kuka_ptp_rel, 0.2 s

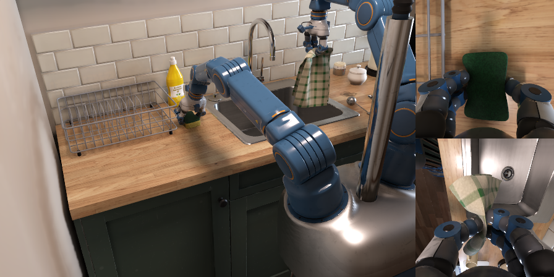R joints -14 37 -24 54 -6 89 -5, 560 -256 1186, 0 0 -100, 100 0 0, 1, tips 0 -13 113, 15 10 114, -15 10 114. L joints -2 66 -6 47 -29 46 105, 729 217 940, 38 14 -91, 6 -99 -13, 45, tips 0 35 116, 15 -32 117, -15 -34 117. Torso joints 192. Camera -603 672 1604, 81 -33 -48, -39 -92 -5

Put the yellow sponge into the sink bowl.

R: PTP_REL {A1 -0.01, A2 -0.07, A3 -0.01, A4 0.09, A5 -0.01, A6 -0.04, A7 -0.01}
R: GRIP(0.0)
L: PTP_REL {A1 -0.39, A2 -0.67, A3 -0.14, A4 0.73, A5 -0.01, A6 0.07, A7 0.27}
L: GRIP(31.6)
L: SET_thumb({thumb_x 0.0, thumb_y 1.2, thumb_z 0.2})
L: SET_middle({middle_x 0.0, middle_y -1.1, middle_z 0.4})
